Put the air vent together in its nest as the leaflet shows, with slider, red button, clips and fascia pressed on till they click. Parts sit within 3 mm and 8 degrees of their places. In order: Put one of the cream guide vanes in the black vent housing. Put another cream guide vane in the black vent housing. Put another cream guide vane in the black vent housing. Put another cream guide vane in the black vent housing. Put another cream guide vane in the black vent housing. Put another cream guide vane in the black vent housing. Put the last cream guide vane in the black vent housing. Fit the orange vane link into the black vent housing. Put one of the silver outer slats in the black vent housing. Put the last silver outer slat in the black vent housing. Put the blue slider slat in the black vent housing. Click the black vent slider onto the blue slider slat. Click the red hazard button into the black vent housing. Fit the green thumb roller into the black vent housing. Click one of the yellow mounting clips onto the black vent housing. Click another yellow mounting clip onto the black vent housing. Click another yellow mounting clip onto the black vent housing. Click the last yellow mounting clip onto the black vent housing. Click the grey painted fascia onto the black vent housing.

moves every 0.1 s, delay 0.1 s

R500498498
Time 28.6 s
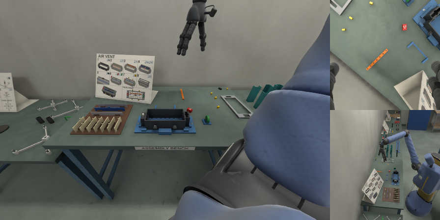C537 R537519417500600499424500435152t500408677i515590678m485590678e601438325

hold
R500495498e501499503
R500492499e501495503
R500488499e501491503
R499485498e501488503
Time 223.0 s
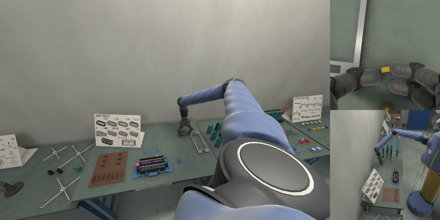C537 R552715439513596474403507477014t500481658i515518659m485518660e598566396

R500498499
hold
Rt500504500i500497500m500496500
Rt500505500i500496500m500495500
Rm500495500
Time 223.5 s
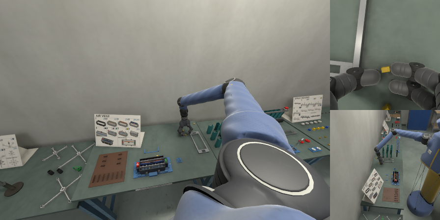C537 R552715440513596474403507477011t500483658i515516660m485516660e598566396

Rt500504500i500496500m500495500
Rt500498500i500500501m500495500
Rm500495500
Rt500500499i500499499m500500499
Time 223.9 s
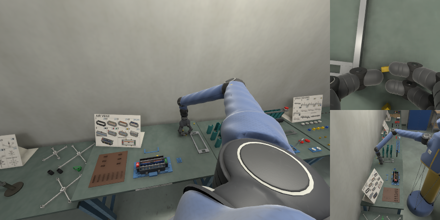C537 R552715440513596474403507477005t500485659i515515660m485510660e598566396

Rt500504499i500497499m500500499
Rt500505498i500496498m500499499
Rt500500501i500499500m500501501
Rt500501499i500498499m500499500
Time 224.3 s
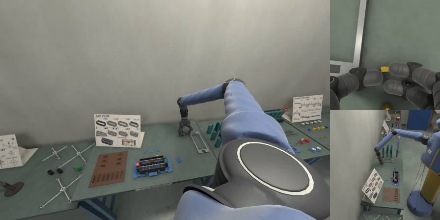C537 R552715440513596474403507477004t500486658i515515660m485509659e598566396

Rt500503498i500496498m500498499
hold
Rt500504498m500498499
hold
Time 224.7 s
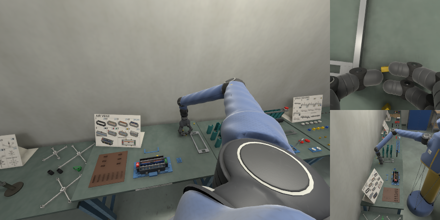C537 R552715440513596474403507477003t500486658i515515660m485507658e598566396

hold
R494487494i500495498
R485476488500501500500
R470473477500503501500
R459477467500504501500e499495501
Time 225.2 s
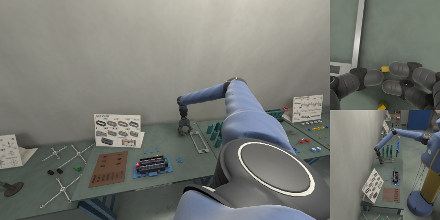C537 R547709436513596474403507478002t500486658i515515661m485507658e601563395

R451482462500505501500e491497505
R448485461499505501500e486499507
R448489460499505501500
R448491461499505501500
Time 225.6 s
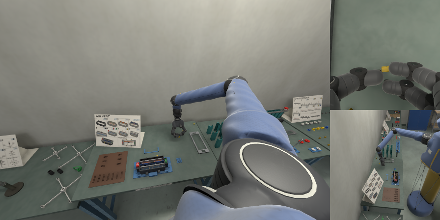C537 R527702421510596474401506485002t500486658i515515661m485507658e598562397

R447491460499505501500
R448491460499505502500e478504509
R448490460499505502500e476503509
R448490461499505502500e474505509
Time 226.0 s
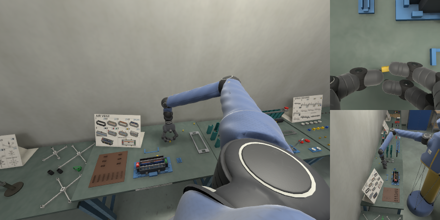C537 R505699405507596473400504492002t500486658i515515661m485507658e589563400

R448491460499504501500e472505509
R449491460499504501500e470506509
R448493461499505502500e467506509
R448495461499505502500
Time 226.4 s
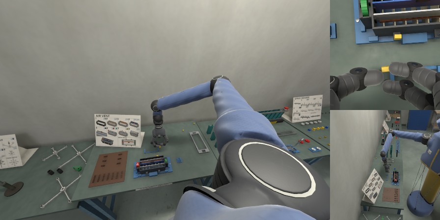C537 R484695389504596472400503498002t500486658i515515661m485507658e575565404

R451500463499505501500
R458505467500504501500
R472510478
R487512489500501502500
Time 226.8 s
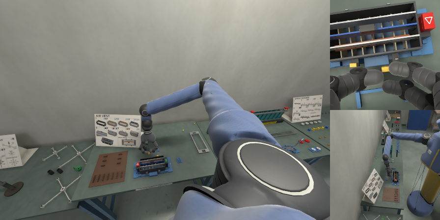C537 R465697374501596472400502504002t500486658i515515661m485507658e561570407

R497508496
hold
R500499499
hold
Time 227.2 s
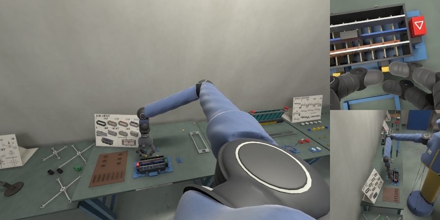C537 R463700373500596471400501505002t500486658i515515661m485507658e561572406

hold
R500500498501500500500
R500502497502500500500
R500503497502500500500
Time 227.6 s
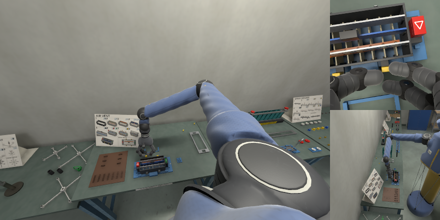C537 R463700373500596472400501505002t500486658i515515661m485507658e561572406

R500504498t500503499i500494497m500499500e498501500
R500504499e498501500
R500503499e499501500
hold
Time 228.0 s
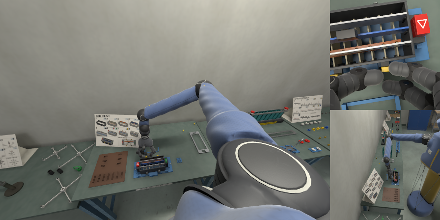C537 R463703373500596473400501505002t500486659i515515661m485506658e560573406

hold
hold
R500501499499499500500t500506497i500492496m500498499
R499504499497498500500t500507496i500491495m500497499
